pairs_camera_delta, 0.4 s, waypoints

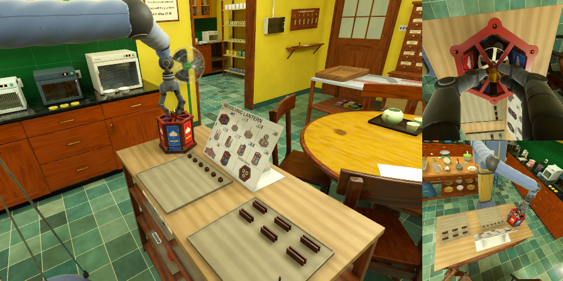R -211 -161 1365, 6 89 45, 90 -24 35, 28, tips 0 -26 176, 15 21 177, -15 29 179. Base. Camera 679, -5 -89 -45

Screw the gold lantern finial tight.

position x=+0 y=-5 z=-3 rotation rx=-0.1 ry=+0.0 rz=+0.0 grip=+11 thumb thumb_x=+0 thumb_y=-5 thumb_z=+0 index index_x=+0 index_y=+9 index_z=+1 middle middle_x=+0 middle_y=+1 middle_z=-1 | base forward=+0 left=+0 turn_left=+0.0
